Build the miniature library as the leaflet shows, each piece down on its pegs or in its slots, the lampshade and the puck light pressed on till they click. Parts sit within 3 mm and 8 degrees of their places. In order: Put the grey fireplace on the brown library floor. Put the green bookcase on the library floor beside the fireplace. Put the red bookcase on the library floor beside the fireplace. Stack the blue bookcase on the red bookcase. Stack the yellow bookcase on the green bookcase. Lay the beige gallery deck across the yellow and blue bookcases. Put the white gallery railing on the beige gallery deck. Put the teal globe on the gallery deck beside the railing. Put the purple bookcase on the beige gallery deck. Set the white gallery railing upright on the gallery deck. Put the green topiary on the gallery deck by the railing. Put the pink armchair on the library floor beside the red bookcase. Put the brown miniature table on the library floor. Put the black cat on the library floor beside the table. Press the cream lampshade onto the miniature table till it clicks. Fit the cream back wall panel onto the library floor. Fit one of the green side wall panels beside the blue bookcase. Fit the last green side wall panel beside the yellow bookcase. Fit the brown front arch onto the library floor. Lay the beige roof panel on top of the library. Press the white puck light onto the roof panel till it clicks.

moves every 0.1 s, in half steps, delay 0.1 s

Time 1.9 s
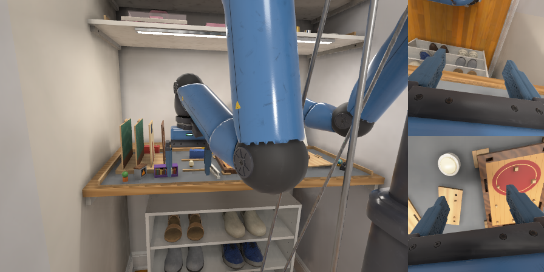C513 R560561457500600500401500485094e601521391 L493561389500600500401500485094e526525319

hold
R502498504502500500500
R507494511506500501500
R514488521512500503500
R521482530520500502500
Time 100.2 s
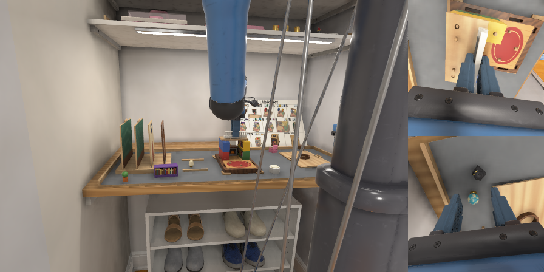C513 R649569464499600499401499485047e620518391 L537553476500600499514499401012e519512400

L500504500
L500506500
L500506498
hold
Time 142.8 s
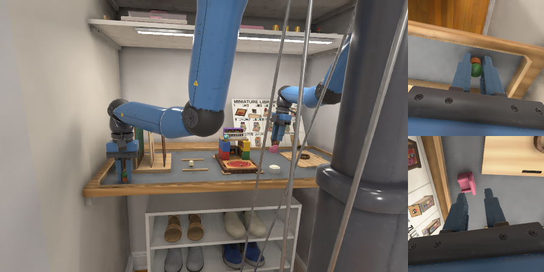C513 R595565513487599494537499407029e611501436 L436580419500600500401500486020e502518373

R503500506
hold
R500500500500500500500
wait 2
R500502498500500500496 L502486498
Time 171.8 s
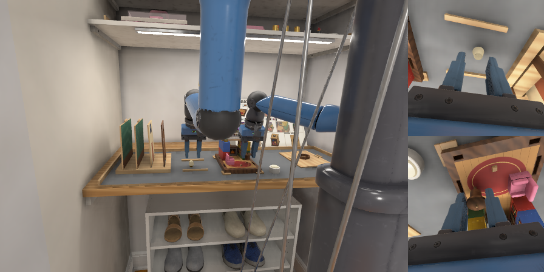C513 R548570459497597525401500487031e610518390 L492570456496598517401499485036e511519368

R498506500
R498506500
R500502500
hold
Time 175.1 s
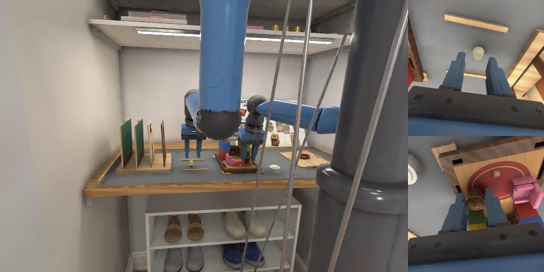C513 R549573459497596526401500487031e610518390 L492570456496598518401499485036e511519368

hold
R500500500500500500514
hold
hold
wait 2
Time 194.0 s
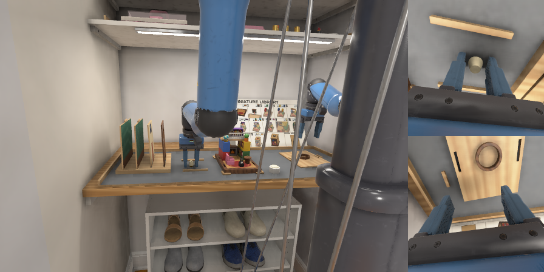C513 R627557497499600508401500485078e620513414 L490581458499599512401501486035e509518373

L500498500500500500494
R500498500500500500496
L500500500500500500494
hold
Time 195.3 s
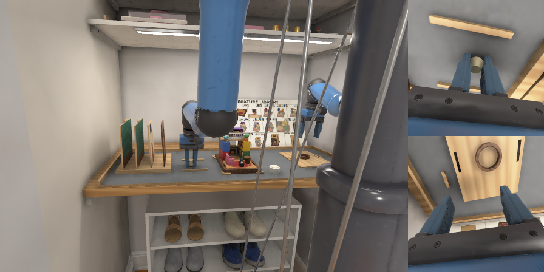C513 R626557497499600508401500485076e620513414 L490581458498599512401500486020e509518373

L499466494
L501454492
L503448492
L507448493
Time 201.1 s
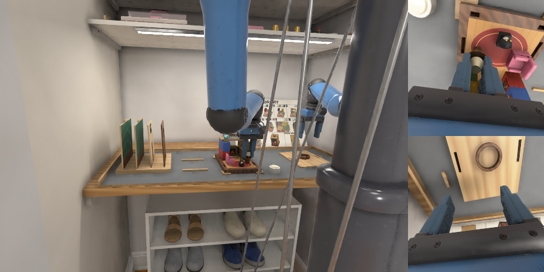C513 R627557497499600508401500485076e620513414 L548570460499599513401501488020e517517380

L498500500
hold
L498498500
L498496498
hold
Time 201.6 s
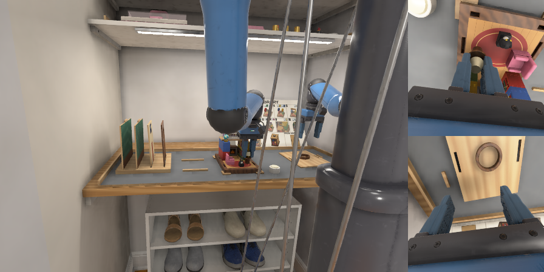C513 R627557497499600508401500485076e620513414 L548570460499599512401501488020e517517380

R500498500 L500496498
hold
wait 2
L498500500
L498502500
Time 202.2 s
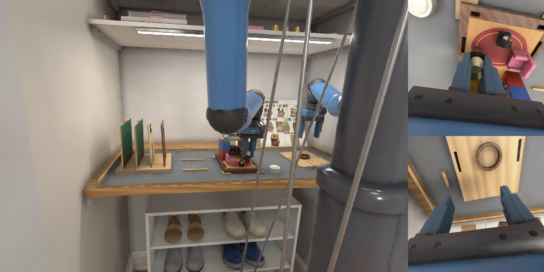C513 R627557497499600508401500485076e620513414 L549570460499599513401501488020e517517380

L500506500
L500508500
L498506500
hold
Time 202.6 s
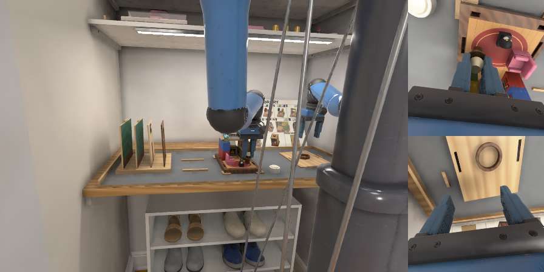C513 R627557497499600508401500485076e620513414 L549570460499599512401500488020e517517380

hold
hold
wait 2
L500500500500500500500
hold
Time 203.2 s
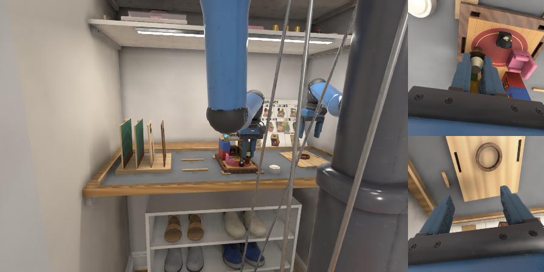C513 R627557497499600508401500485076e620513414 L549570460499599512401501488020e517517380

hold
hold
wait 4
L500500500500500500514
hold
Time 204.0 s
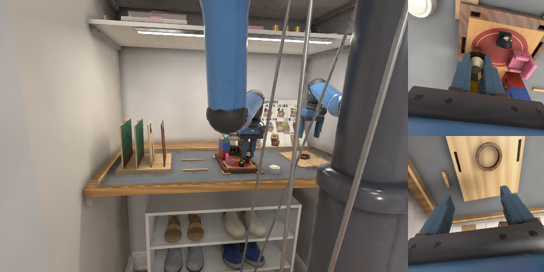C513 R627557497499600508401500485076e620513414 L549570460499599512401501488020e517517380

hold
hold
hold
hold
L500494498
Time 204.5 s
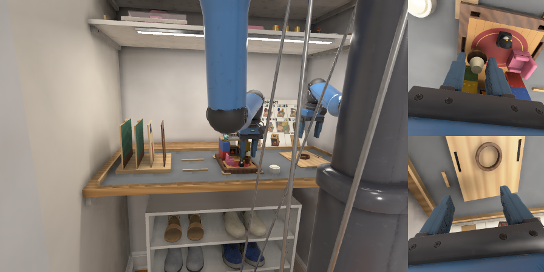C513 R627557497499600508401500485076e620513414 L549570460499599512401501488034e517517380

L500488498500500502500
L500474496
L500460496500500500497
L494452499504498500500
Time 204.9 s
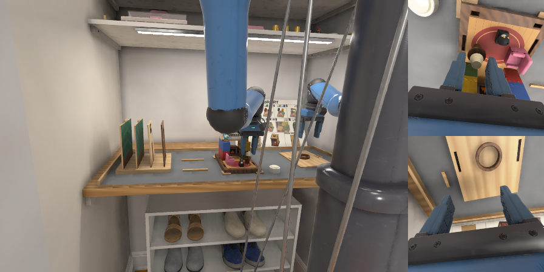C513 R627557497499600508401500485076e620513414 L548565460499599513401500488034e517517380

L489450505508498501495
L485454508508498503505
L485462510508496503500
L489474507
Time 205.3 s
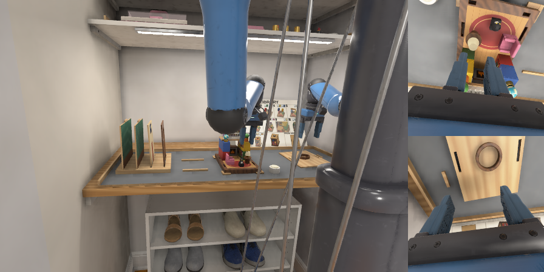C513 R627557497499600508401500485076e620513414 L546555461497598518401500486029e516518379

L492484503504498502500
L496492502
L500498500500500500503
L500500500500500500500
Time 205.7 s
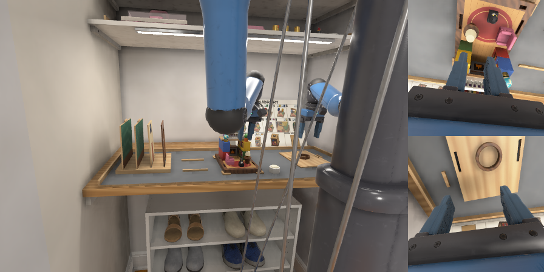C513 R627557497499600508401500485076e620513414 L544552462496598521401499485032e516518379

L500500500500500500496
hold
hold
L500498500500500500506 B496500500
L500498500500500500515 B483500500
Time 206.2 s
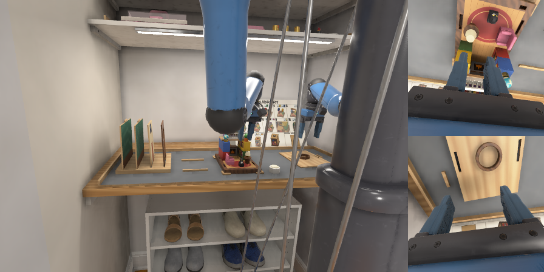C513 R627557496499600508401500485076e620513413 L545553461496598520401499485028e516518379

B468500500
B457500500
L502492482502500502496 B454500500
L502494486502500502494 B459500500
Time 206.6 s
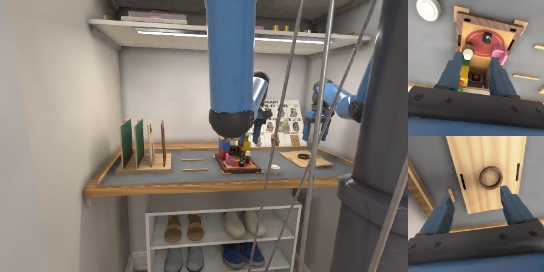C513 R629557483499600508401500485076e622513402 L547553448496598520401499485044e518518367

B473500500
L498506514 B490500500
L496510523498500498494
hold
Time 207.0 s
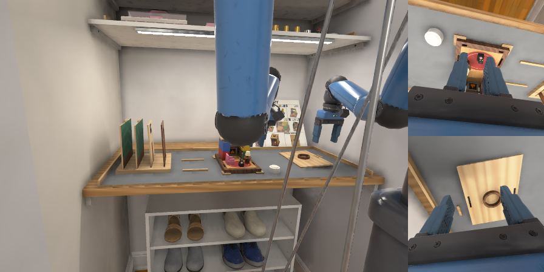C513 R631556470499600509401500485076e624513389 L549551435496598522401499485032e520518354

L499504508498500500494
hold
hold
hold
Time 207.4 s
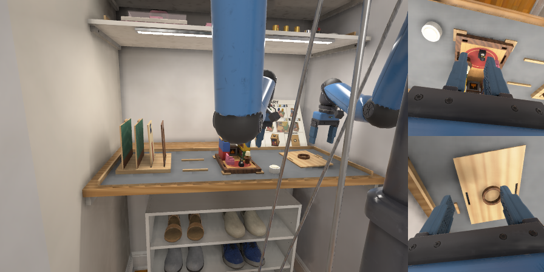C513 R630557473499600508401500485076e624513390 L548553438496598520401499485030e520518356

L500498500500500500496
hold
hold
L498502502500500500506
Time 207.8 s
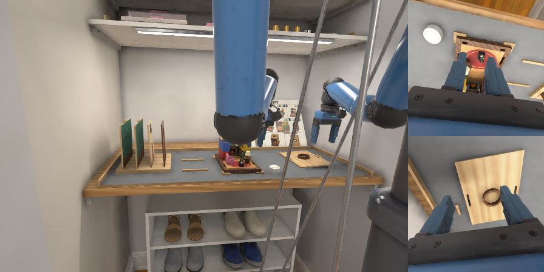C513 R630557472499600508401500485076e624513389 L548552437496598520401499485032e520518355

hold
hold
hold
hold
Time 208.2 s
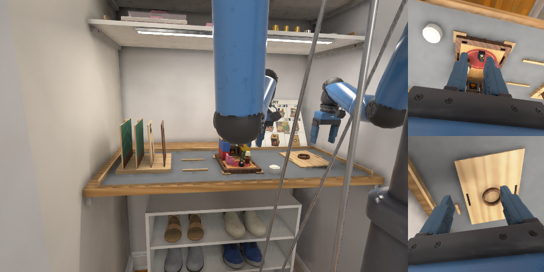C513 R630556472499600508401500485076e624513389 L548552437496598521401499485028e520518355

hold
L498500504
L490496503
L480492502502500500500
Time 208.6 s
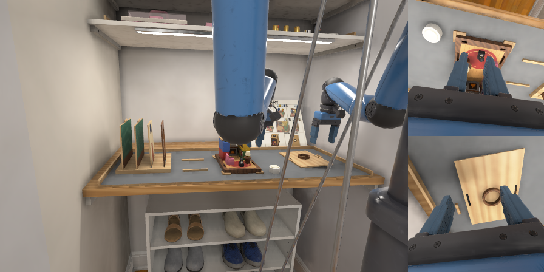C513 R630557473499600508401500485076e624513389 L548552438496598520401499485028e520518355

L466488504506500501500
L451484507508500501500
L439480513508500501500
L434478519508500501500
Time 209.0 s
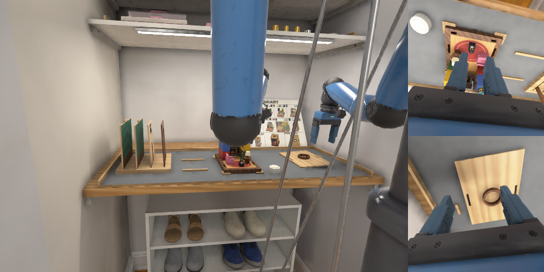C513 R630557472499600508401500485076e624513389 L537549439495597526401499485028e518518352

L434478519508500501500
L433478517508500501500
L433478515508500503500
L433476513508500503500
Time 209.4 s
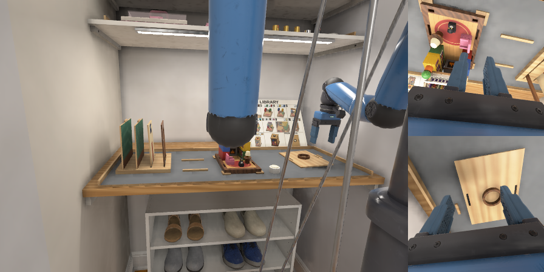C513 R630557473499600508401500485076e624513389 L524544443495595531401500485028e516518352

L431476516510500501500
L431476518510500501500
L431478518508500501500
L432478520506500501500
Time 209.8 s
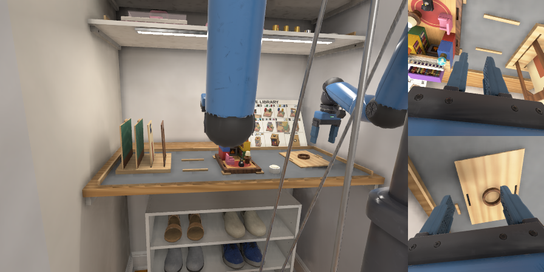C513 R630557472499600508401500485076e624513389 L509539447495593537401500485028e514518352

L431480518502500500500
L431482516498500498500
L431486516496498498500
L431486516496498498500
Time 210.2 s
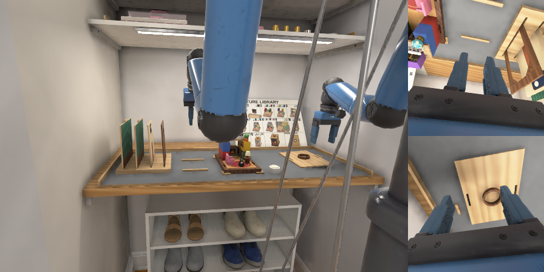C513 R630557472499600508401500485076e624513389 L493535450496592538401502486028e512517358

L433486515496500498500
L433486517496500496500
L431490518494500497500
L431492516494500499500
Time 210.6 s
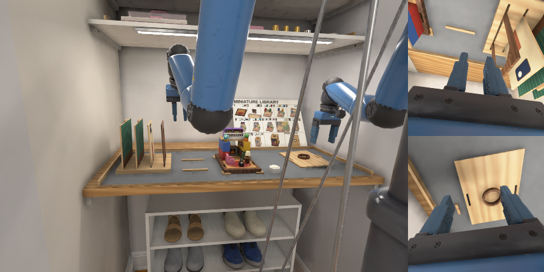C513 R630557472499600508401500485076e624513389 L478532454498594535401504485028e506515367

L431496514494500499500
L431498514494502499500
L431500512494502499500
L433500511496500498500
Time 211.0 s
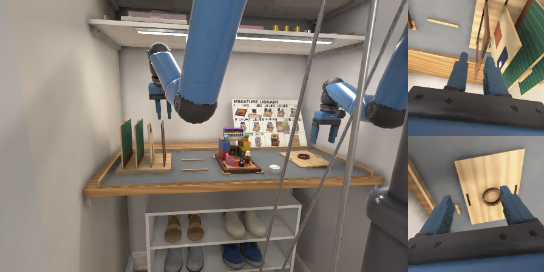C513 R630557472499600508401500485076e624513389 L462532457500595530401504486028e497511375

L441498510496500498500
L453498507496500498500
L466500506
L478502504498500500500
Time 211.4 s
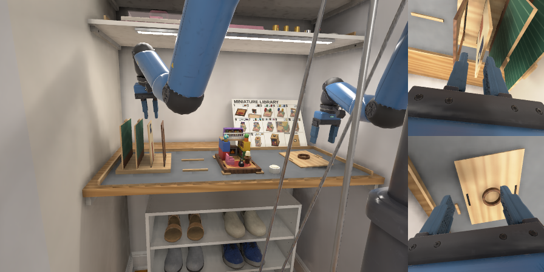C513 R630557472499600508401500485076e624513389 L450532459502596527401506486028e490506381

L490500501
hold
hold
hold
L500500500500500500503
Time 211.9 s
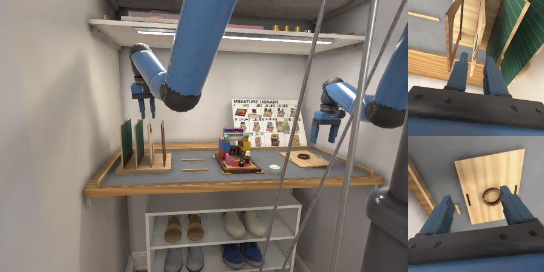C513 R630557472499600508401500485076e624513389 L448532460502597526401505486028e488505383

L500504502
L498506504500500500494
L498508504
L500510504500500500494
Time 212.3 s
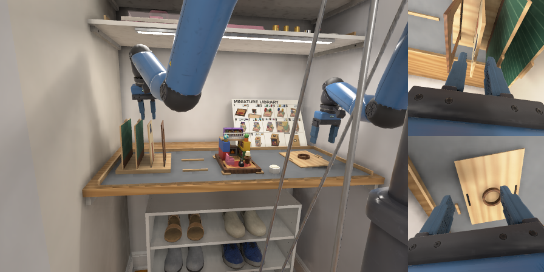C513 R630557472499600508401500485076e624513389 L448533460502597526401505486030e488505383

L501510506
L501508506
L500508504
L500510502
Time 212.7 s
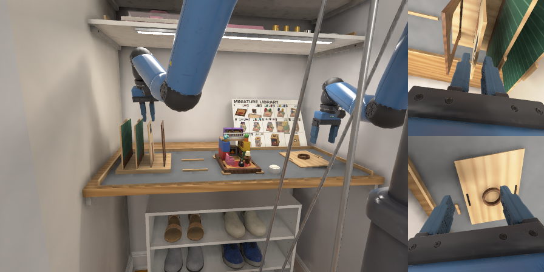C513 R630557472499600508401500485076e624513389 L448535462502597526401505486025e488505383

L500510502500500500495
L500510502
L500510502500500500494
L502510502500500500504
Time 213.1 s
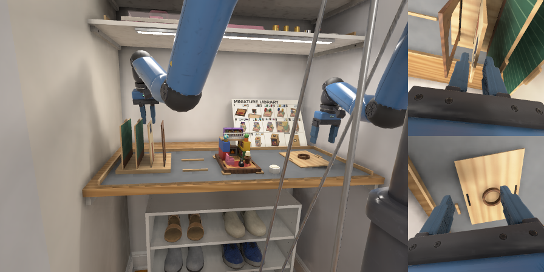C513 R630557472499600508401500485076e624513389 L448538462502597526401506486025e488505383

L502510500
L500510500
L500510502
L500508502
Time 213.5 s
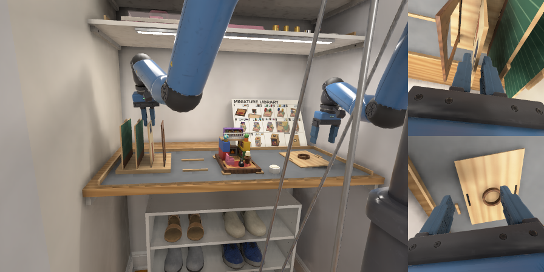C513 R630557472499600508401500485076e624513389 L448540463502597526401506486019e489505383

L500506500
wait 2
L500500500
hold
L500500500500500500493
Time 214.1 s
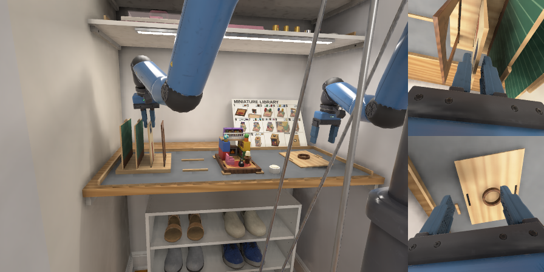C513 R630557472499600508401500485076e624513389 L448542463502597526401506486019e489505383

hold
hold
L500498500500500500493
L500498500500500500495
hold
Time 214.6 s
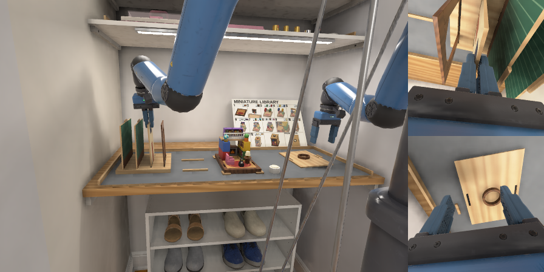C513 R630557472499600508401500485076e624513389 L448542463502597526401506486009e489505383

L500500498500500500497
hold
hold
hold
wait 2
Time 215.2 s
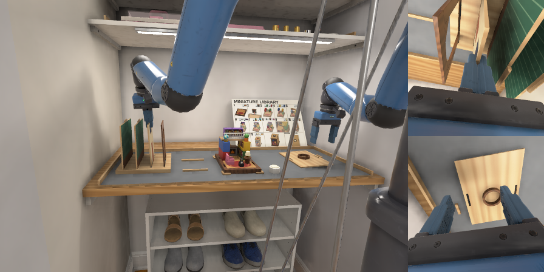C513 R630557472499600508401500485076e624513389 L448542463502597526401506486004e489505383

L502500498
hold
L500500498500500500500
L500500498
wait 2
L500498498
L500494498
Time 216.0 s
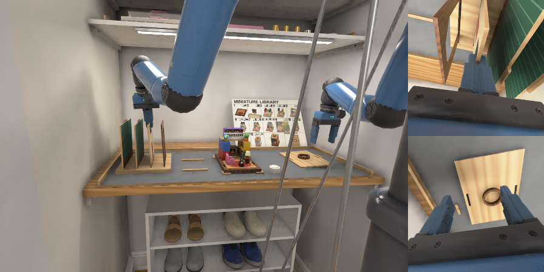C513 R630557472499600508401500485076e624513389 L448541463502597526401505486004e489505382

L500488498
L500482500
L500480500
L500484498
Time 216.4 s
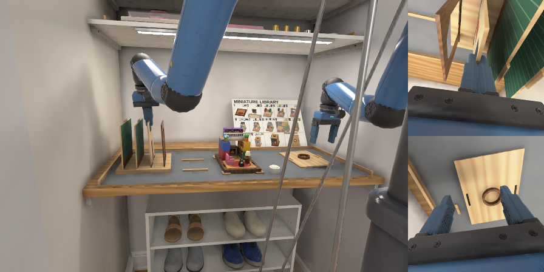C513 R630557473499600508401500485076e624513389 L448539463502597526401506486004e489505383

L498486500
L498486502
L499488506
L499490510
